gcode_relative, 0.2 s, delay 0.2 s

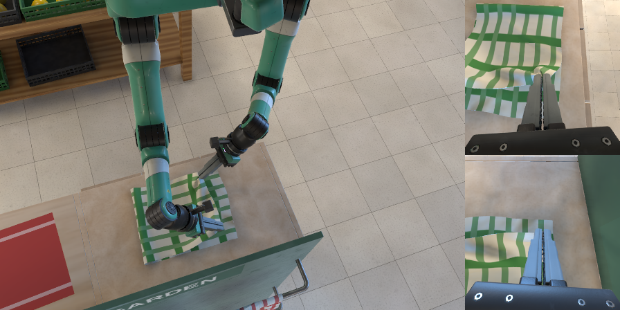R 436 -82 1213, 4 63 -77, 100 -6 0, 2. L 263 -87 1212, 11 -62 -77, -99 -17 -1, 2. Base. Camera 810 -250 2488, -41 19 -89, 27 96 8

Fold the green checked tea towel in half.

T1 G91 G1 X-0.9 Y5.2 Z-5.2 A0.0 B0.0 C0.0 S1.4
T2 G91 G1 X-1.0 Y5.2 Z-5.2 A0.0 B0.0 C0.0 S2.1
